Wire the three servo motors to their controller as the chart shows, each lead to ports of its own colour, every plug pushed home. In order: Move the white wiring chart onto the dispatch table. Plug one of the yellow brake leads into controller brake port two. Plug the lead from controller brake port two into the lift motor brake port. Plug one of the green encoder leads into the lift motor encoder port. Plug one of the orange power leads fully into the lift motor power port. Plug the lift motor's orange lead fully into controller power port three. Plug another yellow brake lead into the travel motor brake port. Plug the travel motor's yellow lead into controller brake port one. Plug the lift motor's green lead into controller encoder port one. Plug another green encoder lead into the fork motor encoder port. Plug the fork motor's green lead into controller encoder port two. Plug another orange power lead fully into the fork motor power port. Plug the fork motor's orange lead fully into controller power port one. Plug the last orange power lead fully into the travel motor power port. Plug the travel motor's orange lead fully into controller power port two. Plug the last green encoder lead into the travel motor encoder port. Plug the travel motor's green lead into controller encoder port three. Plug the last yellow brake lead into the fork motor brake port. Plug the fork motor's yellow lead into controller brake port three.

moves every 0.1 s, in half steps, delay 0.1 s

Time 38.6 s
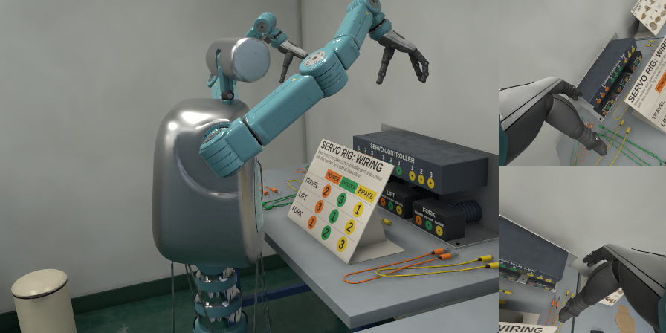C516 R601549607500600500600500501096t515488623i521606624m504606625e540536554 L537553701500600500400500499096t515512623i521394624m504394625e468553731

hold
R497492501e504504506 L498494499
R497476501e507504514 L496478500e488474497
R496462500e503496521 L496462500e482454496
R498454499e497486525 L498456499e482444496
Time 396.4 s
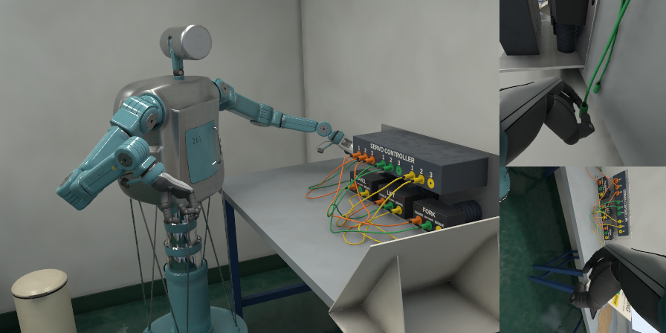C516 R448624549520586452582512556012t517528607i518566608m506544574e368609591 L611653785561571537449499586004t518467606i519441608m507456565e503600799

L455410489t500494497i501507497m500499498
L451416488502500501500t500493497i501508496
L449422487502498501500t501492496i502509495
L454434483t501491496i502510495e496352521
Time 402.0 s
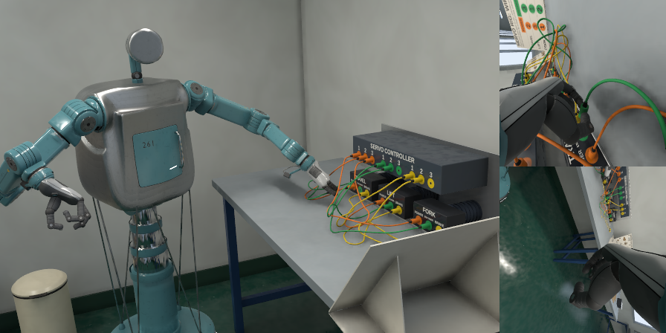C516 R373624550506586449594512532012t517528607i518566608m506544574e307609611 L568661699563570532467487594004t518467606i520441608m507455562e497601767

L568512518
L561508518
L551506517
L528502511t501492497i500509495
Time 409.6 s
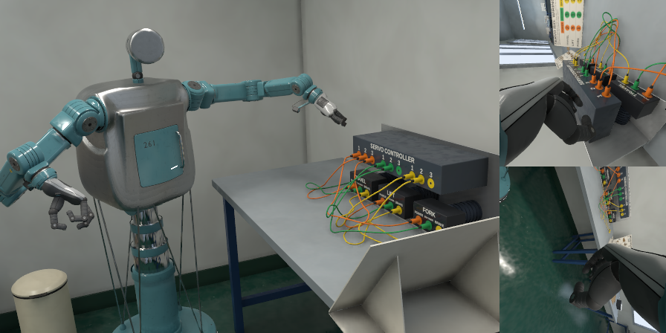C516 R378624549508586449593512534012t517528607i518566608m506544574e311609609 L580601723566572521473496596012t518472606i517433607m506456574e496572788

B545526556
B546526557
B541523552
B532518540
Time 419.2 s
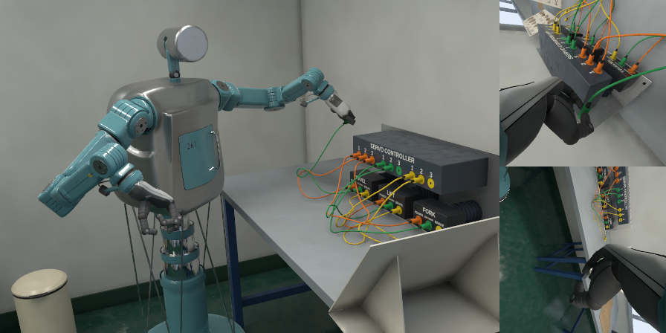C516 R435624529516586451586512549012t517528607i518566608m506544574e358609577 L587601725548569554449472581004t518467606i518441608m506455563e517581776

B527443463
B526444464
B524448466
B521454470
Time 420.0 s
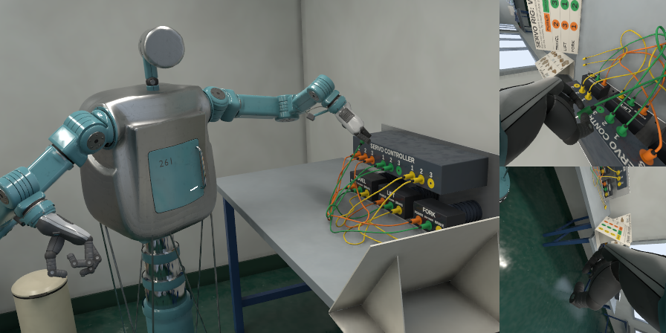C516 R398624482506586449594512532012t517528607i518566608m506544574e332609544 L584600646558568545464472589004t517467606i518441608m506455563e526581709

hold
hold
hold
hold
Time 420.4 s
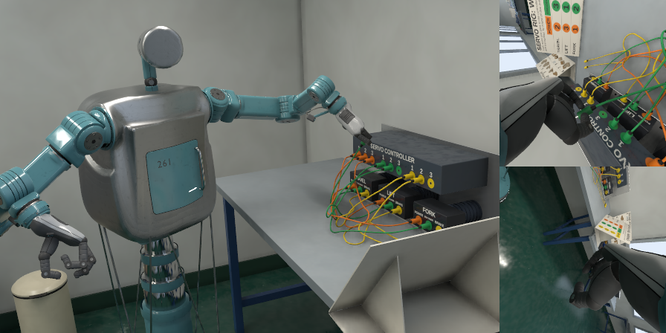C516 R397624482506586449594512531012t517528607i518566608m506544574e331609543 L584600644558569544465472589004t517467606i518441608m506455563e526581707

hold
hold
L490512526
L480524555
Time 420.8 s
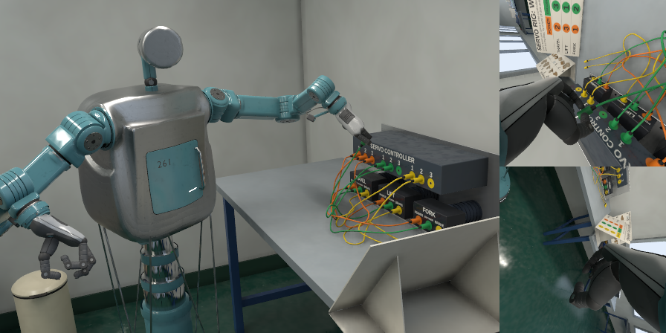C516 R397624481506586449594512531012t517528607i518566608m506544574e331609543 L584600643558569544465472590004t517467606i518441608m506455563e526581707

L470532581
L466536590502502501500
L459540590
L457540592501502502500e420374546
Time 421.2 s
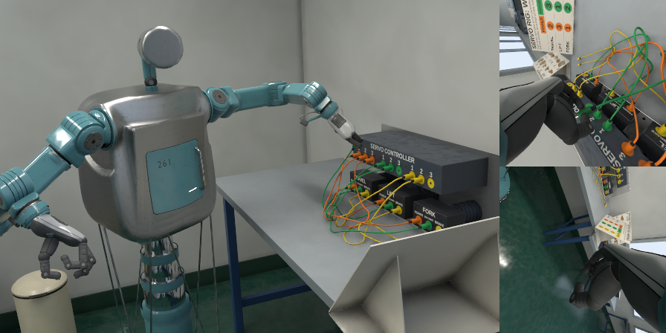C516 R397624481506586449594512531012t517528607i518566608m506544574e331609543 L579607658559568544465471589004t517467606i518441608m506455563e515564724

L455540593e425406530
L455540593e428432525
L453542591502500501500e433450522
L451544590e436468521
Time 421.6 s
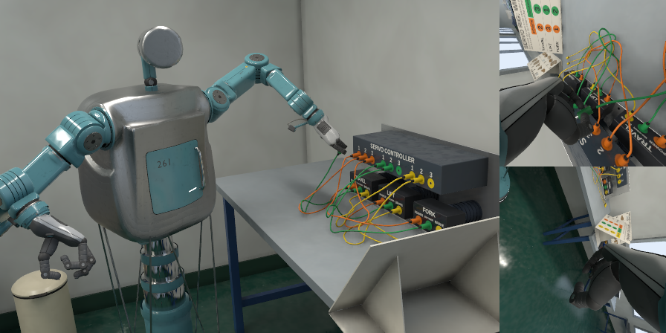C516 R397624481506586449594512531012t517528607i518566608m506544574e331609543 L569615678559568544466470589004t517467606i518441608m506455563e499542732

L448544587503502503500e438482522
L447544585503502503500
L448546581504502501500
L452546565506502502500
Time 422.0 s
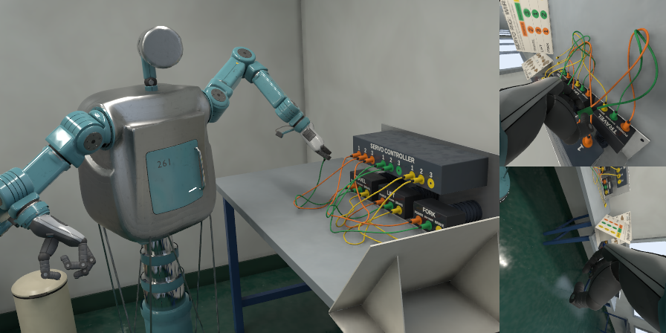C516 R397624481506586449594512531012t517528607i518566608m506544574e331609543 L559624696559567545468469589004t517467606i518441608m506455563e485538737

L477532516
L507514467
L525504441
L529500435
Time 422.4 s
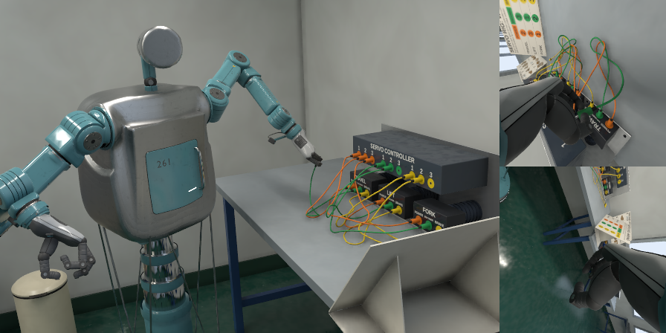C516 R397624481506586449594512531012t517528607i518566608m506544574e331609543 L554631701559567546469467589004t517467606i518441608m506455563e482542739

L529498434
L529496434
L530496434
L530496434
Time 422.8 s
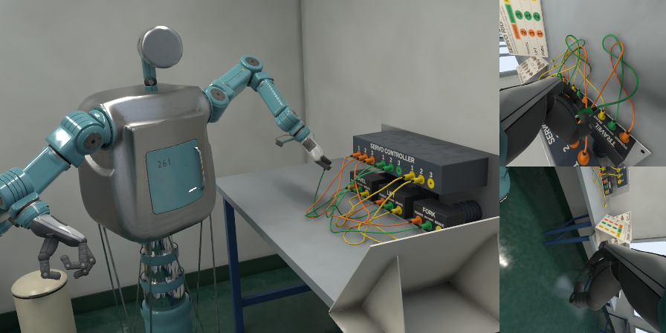C516 R397624481506586449594512531012t517528607i518566608m506544574e331609543 L560631687558567546469466589004t517467606i518441608m506455563e495547736

L530496434
L529496435
L529498435
L530496434
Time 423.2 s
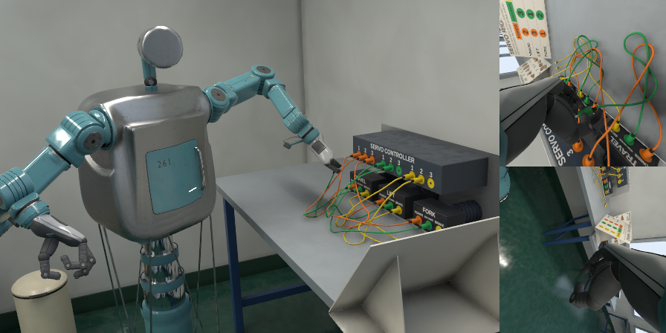C516 R397624481506586449594512531012t517528607i518566608m506544574e331609543 L566630673558567546469466589004t517467606i518441608m506455563e506556731

L530496434
L531496434
L538496440
L546498449
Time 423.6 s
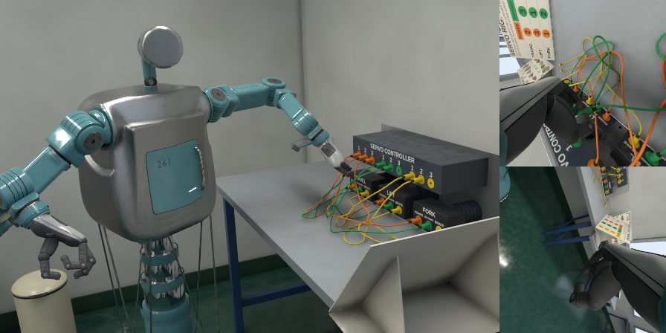C516 R397624481506586449594512531012t517528607i518566608m506544574e331609543 L572629659558567546469466589004t517467606i518441608m506455563e515568723

L556500458
L562500464501502498500
L563500468
L565498471
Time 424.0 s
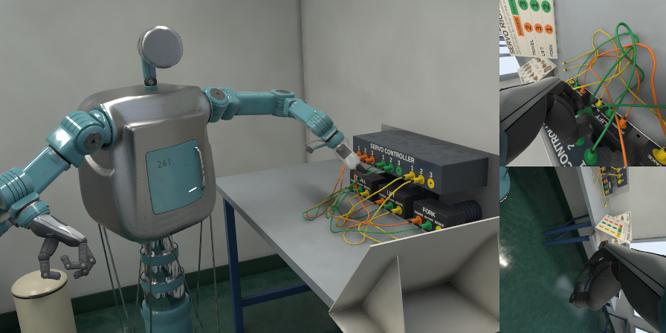C516 R397624481506586449594512531012t517528607i518566608m506544574e331609543 L584629650558567546469466589004t517467606i518441608m506455563e522577714

L567500476e523516457
L567500484
L561498499
L549500510
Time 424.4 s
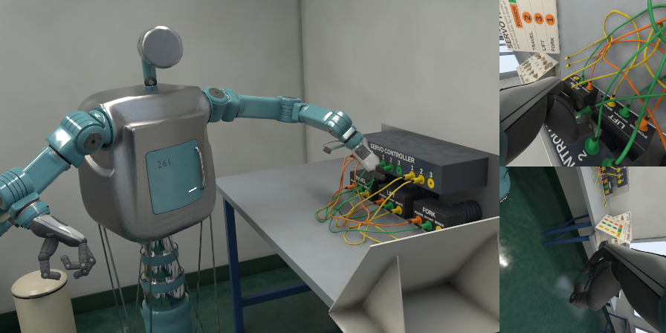C516 R397624481506586449594512531012t517528607i518566608m506544574e331609543 L598629645559566546469466589004t517467606i518441608m506455563e527581705

L530498511
hold
L500500500
hold
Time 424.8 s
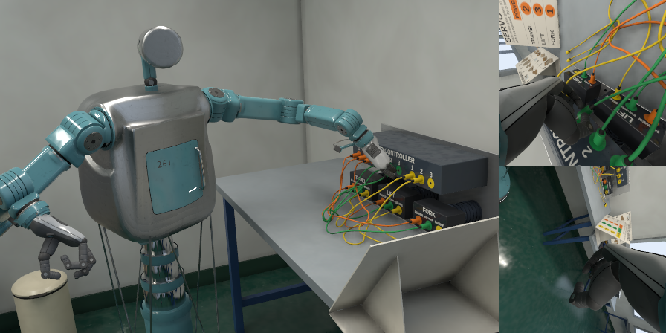C516 R397624481506586449594512531012t517528607i518566608m506544574e331609543 L605629646559566546469466589004t517467606i518441608m506455563e528582702

Lt502490495i502510495
hold
hold
L501500502
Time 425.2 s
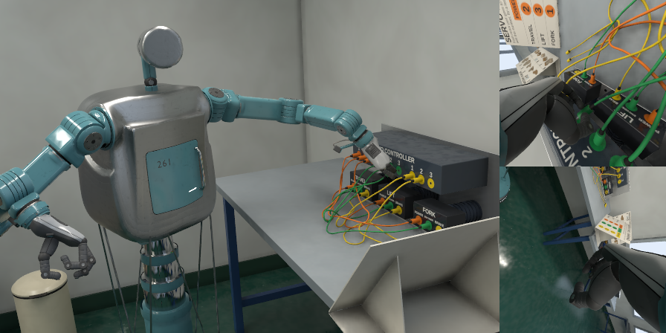C516 R397624481506586449594512531012t517528607i518566608m506544574e331609543 L605629646559566546469466589004t518467606i518441608m506455563e528582703

hold
hold
hold
hold
hold
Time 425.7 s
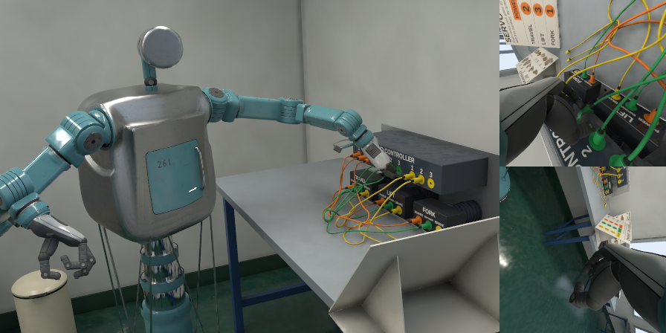C516 R397624481506586449594512531012t517528607i518566608m506544574e331609543 L605629647559566546469466589004t518467607i518441608m506455563e528582703

hold
hold
hold
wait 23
L502502501498496506500
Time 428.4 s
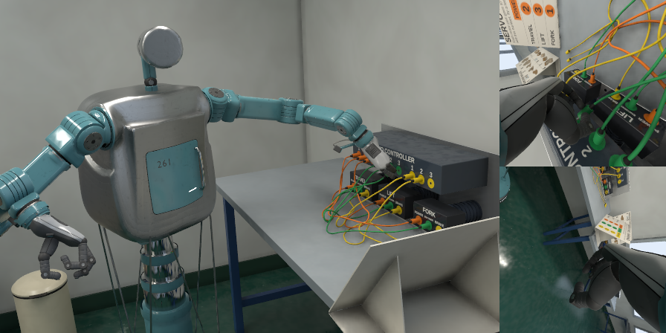C516 R397624481506586449594512531012t517528607i518566608m506544574e331609543 L605629647559566546469466589004t518467607i518441608m506455563e528582703

L502502499496494513500
L504500499493492517500
L504500499492492521500
L506500502491490523500
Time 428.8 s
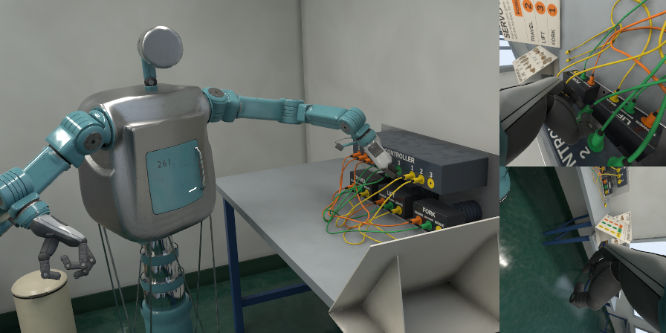C516 R397624481506586449594512531012t517528607i518566608m506544574e331609543 L605630646552572546468466589004t518467607i518441608m506455563e529582701

L506500500491490524500
L506500500491490524500
L506502500493490525500
L506500500494490521500
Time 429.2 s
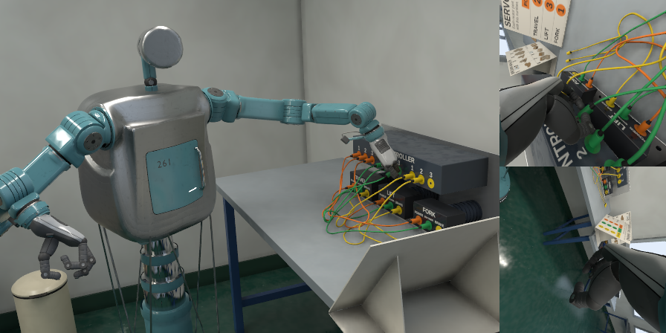C516 R397624481506586449594512531012t517528607i518566608m506544574e331609543 L605630647535582544468466589004t518467607i518441608m506455563e531582695

L504500499493492519500
L502502501494494513500
L502502501497494510500
hold
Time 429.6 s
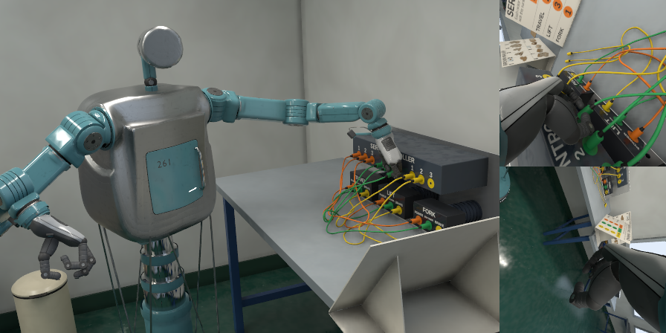C516 R397624481506586449594512531012t517528607i518566608m506544574e331609543 L606631646521588542468466588004t518467607i518441608m506455563e533582689

L501498498499500502500
hold
L500500500
hold
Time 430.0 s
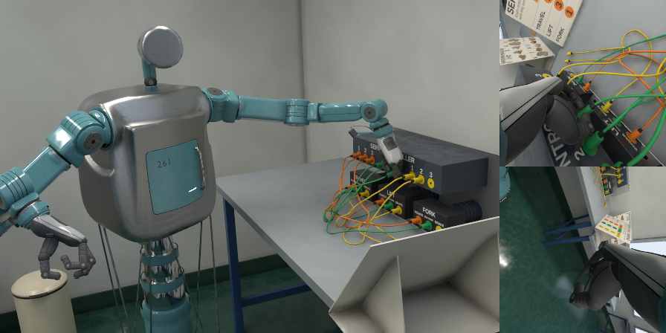C516 R397624481506586449594512531012t517528607i518566608m506544574e331609543 L606631646518589542468465588004t518467607i518441608m506455563e533581688

hold
hold
hold
hold
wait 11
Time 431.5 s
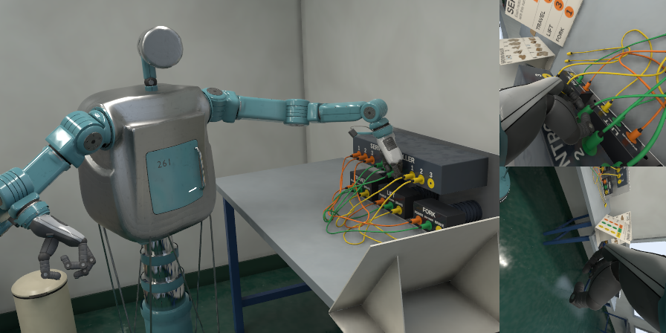C516 R397624481506586449594512531012t517528607i518566608m506544574e331609543 L606631646518589542468465588004t518467607i518441608m506455563e533582688

hold
hold
hold
hold
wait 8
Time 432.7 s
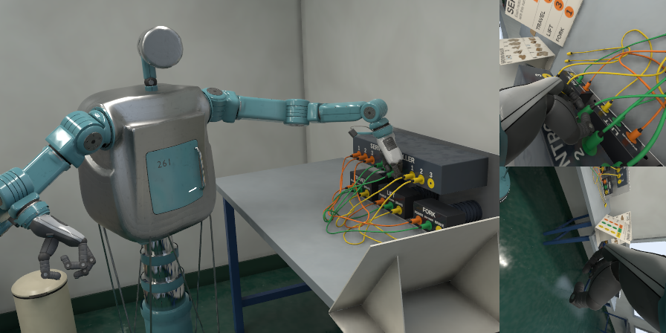C516 R397624481506586449594512531012t517528607i518566608m506544574e331609543 L606631646518589542468465588004t518467607i518441608m506455563e533582688

hold
hold
hold
hold
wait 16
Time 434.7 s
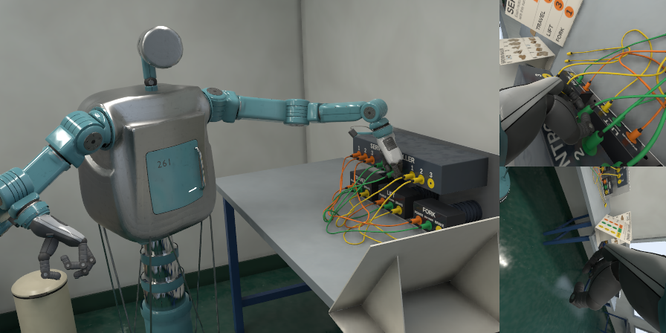C516 R397624481506586449594512531012t517528607i518566608m506544574e331609543 L606631646518589542468465588004t518467607i518441608m506455563e533582688

hold
hold
hold
hold
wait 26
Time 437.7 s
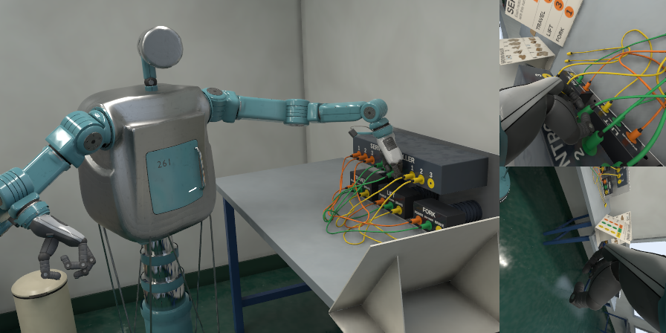C516 R397624481506586449594512531012t517528607i518566608m506544574e331609543 L606631646518589542468465588004t518467607i518441608m506455563e533582688

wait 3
L505502504
L508502509
L510500507t500491495i501509495
L509498505
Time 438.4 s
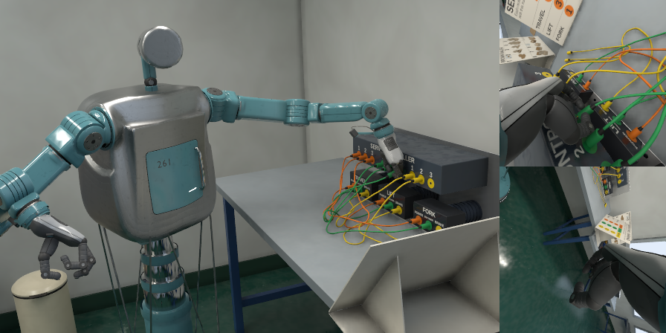C516 R397624481506586449594512531012t517528607i518566608m506544574e331609543 L607631648518589542468465588004t518467607i518441608m506455563e533582688

L506496500i502508496
L507492498
L507492498
L506492500
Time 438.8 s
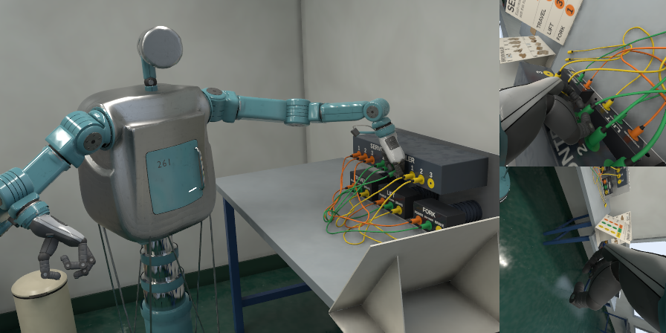C516 R397624481506586449594512531012t517528607i518566608m506544574e331609543 L608630647518589542468465588004t518467607i519441608m506455563e534581686

L506494500
hold
Lt500494498i500505498
hold
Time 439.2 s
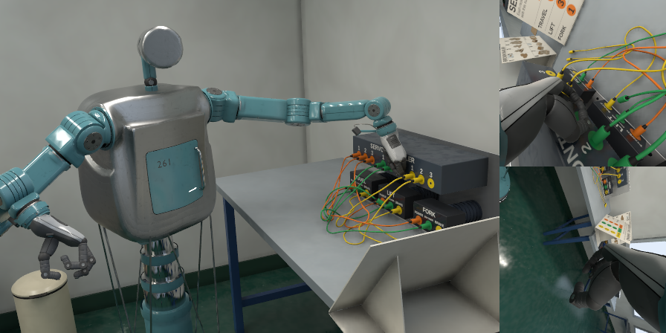C516 R397624481506586449594512531012t517528607i518566608m506544574e331609543 L609629647518589542468466588000t518460603i520447605m506455563e534581685

Li500503499
Lt501496499i501504498
Lt500503503i500498502m500501502
L496496499t500507503i499493502m500501508
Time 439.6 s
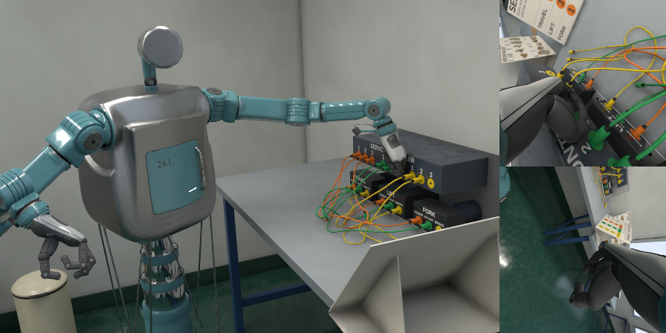C516 R397624481506586449594512531012t517528607i518566608m506544574e331609543 L609629647518589542468466588000t518459604i519447606m506455563e534581685

L483482495t500512503i498487502
L466470494498504499500t499510502m500500506
L449470498495514503500i499494500m500500505
L437478503492526506500t500502499
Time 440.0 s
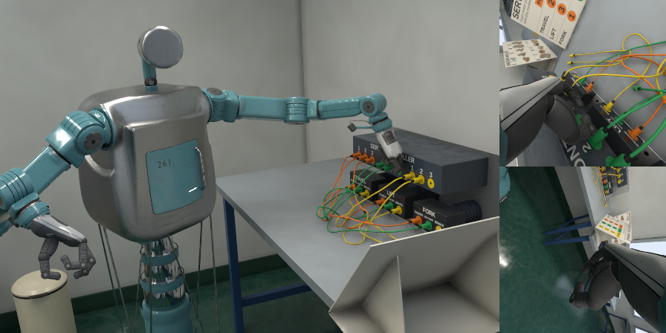C516 R397624481506586449594512531012t517528607i518566608m506544574e331609543 L604625646520589540470466589010t517471607i518435608m506456572e533580689

L434486506490532507500
L433490510488534507500
L435496515485534508500
L440502520487536509500
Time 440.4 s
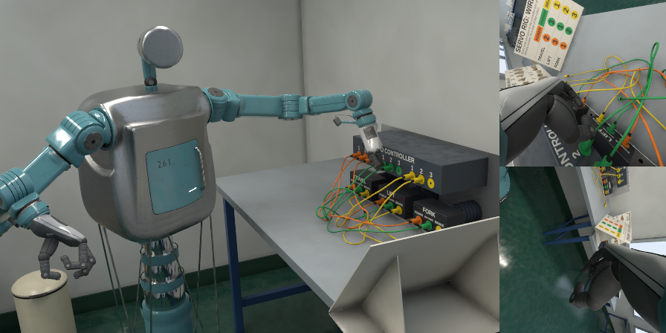C516 R397624481506586449594512531012t517528607i518566608m506544574e331609543 L590622647524593529492472596011t518472606i517434608m506456574e529579703

L443508525488536507500
L444510528488536507500
L446510530487534509500
L446512528487534509500
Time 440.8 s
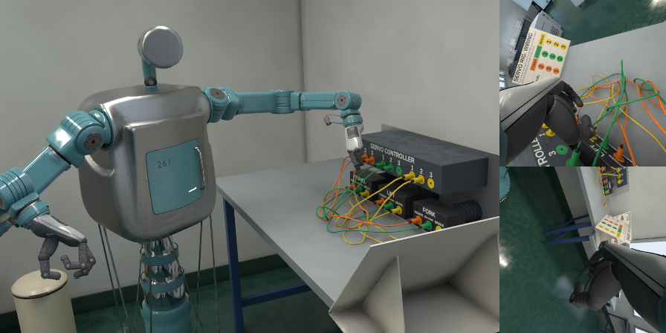C516 R397624481506586449594512531012t517528607i518566608m506544574e331609543 L578624652525596514518481596011t518472606i517434608m506456574e522574714

L451518527488536507500
L457526525486536506500
L469536520485534508500
L479544517488534507500
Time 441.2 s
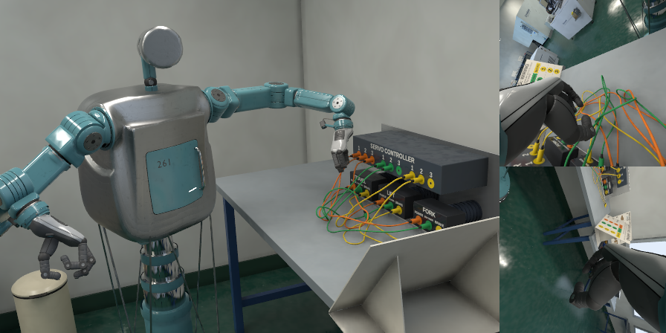C516 R397624481506586449594512531012t517528607i518566608m506544574e331609543 L568628657522597498543492590011t518472606i517434608m506456574e517569722

L486548513490532505500
L491544510492526506500
L496526505495514503500
hold
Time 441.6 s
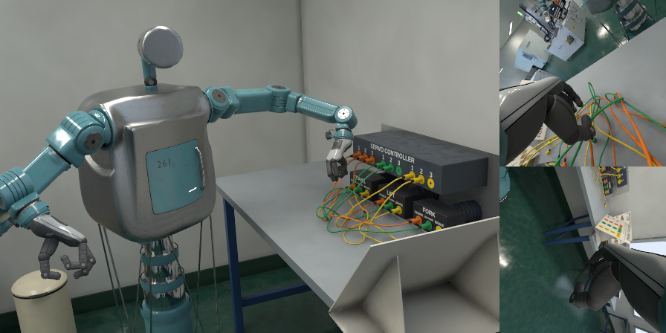C516 R397624481506586449594512531012t517528607i518566608m506544574e331609543 L565638659517598487561500579011t518472606i517434608m506456574e518572720

hold
hold
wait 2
L500498500
hold
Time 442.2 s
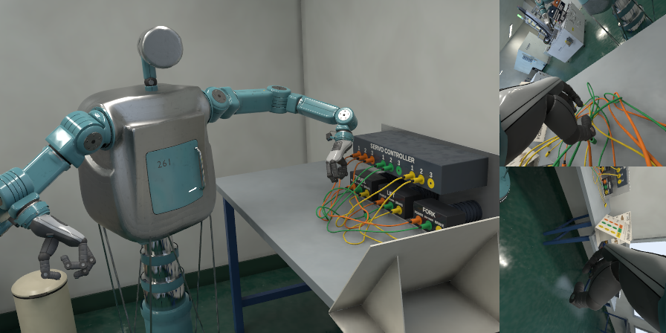C516 R397624481506586449594512531012t517528607i518566608m506544574e331609543 L565638659517598487561500579011t518472606i517434608m506456574e518573720

hold
L500518500
L500538500
L500546500499500502500
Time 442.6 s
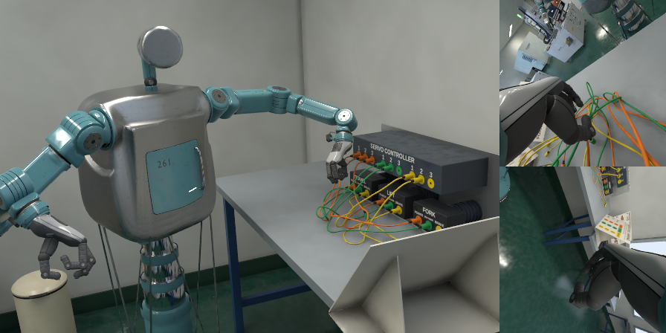C516 R397624481506586449594512531012t517528607i518566608m506544574e331609543 L565640659517598487561500579011t518472606i517434608m506456574e518573720

L500540500
L498524499
L498510499
hold
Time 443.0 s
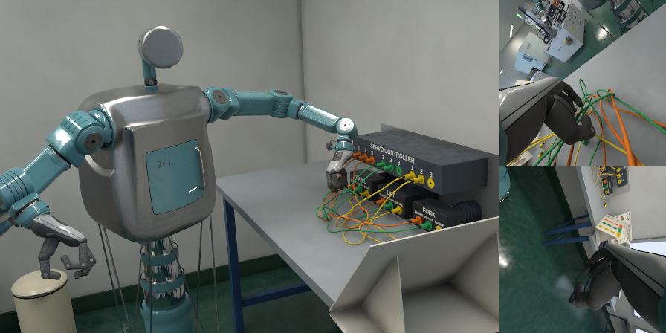C516 R397624481506586449594512531012t517528607i518566608m506544574e331609543 L565647659516598487561501579011t518472606i517434608m506456574e519577718

Lt500497500i500503500
Lt500495500i501505500
Li501505500
Li501505500
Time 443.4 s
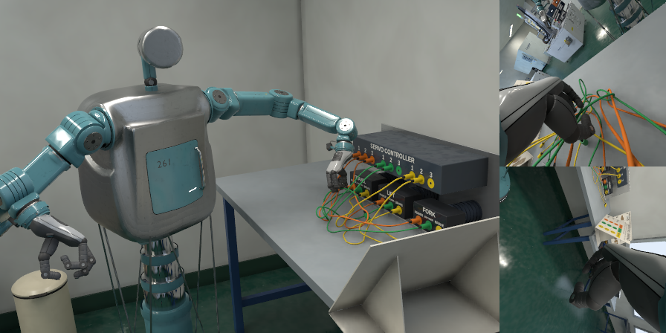C516 R397624481506586449594512531012t517528607i518566608m506544574e331609543 L565647659516598487561501579006t518468606i518438608m506456574e519577718

Li500505500
Lt500499500i500505500
Lt500498500i500505500
Lt500497500i501505500
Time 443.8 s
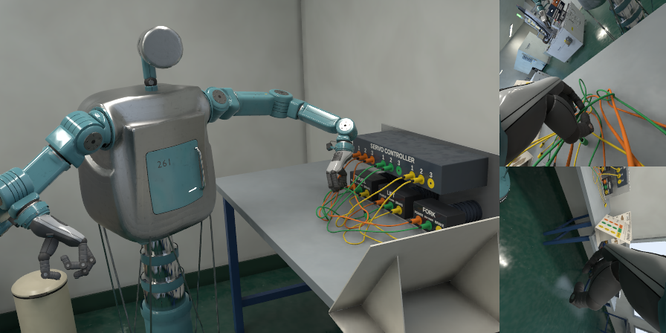C516 R397624481506586449594512531012t517528607i518566608m506544574e331609543 L565647659516598487561500579001t518466606i518444608m507456574e519577718

Lt500497500i501505499
Lt500496500i501505499
Li501505499
Lt500499500i500503499
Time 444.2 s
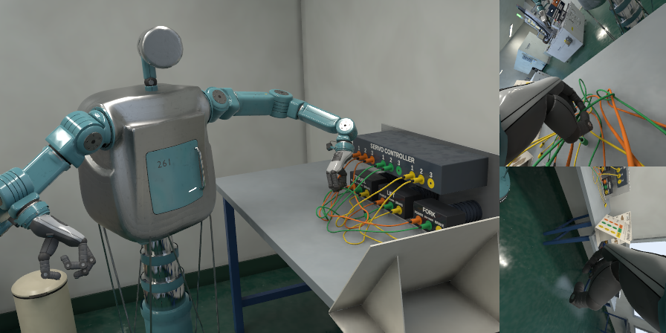C516 R397624481506586449594512531012t517528607i518566608m506544574e331609543 L565647659516598487561500579000t518464607i519448609m507456574e519577718

Lt500496497i500505496m500500499
Lt501492495i501508494m500500497
Lt501488494i502511493
Lt501489494m500500497
Lm500500497
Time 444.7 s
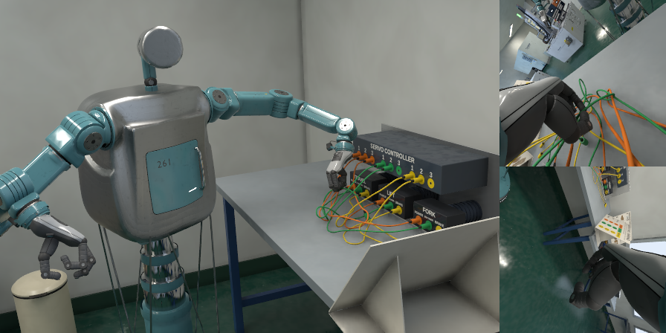C516 R397624481506586449594512531012t517528607i518566608m506544574e331609543 L565647659516598487561500579000t518463606i519449608m507456572e519577718

Lm500500497
Lm500500497
Lm500500497
Lm500500497
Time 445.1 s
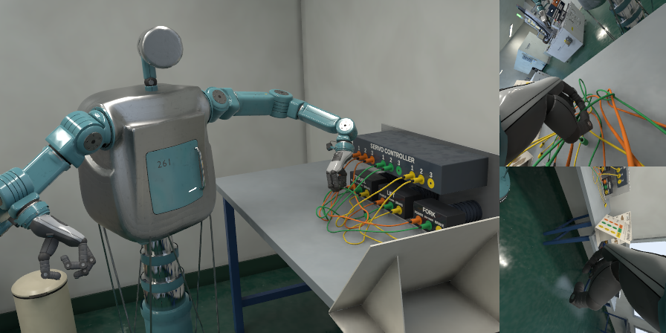C516 R397624481506586449594512531012t517528607i518566608m506544574e331609543 L565647659516598487561500579000t518463606i520449608m507456568e519577718

Lm500500497
Lm500500497
L502496501m500499498
L509480496m500499498
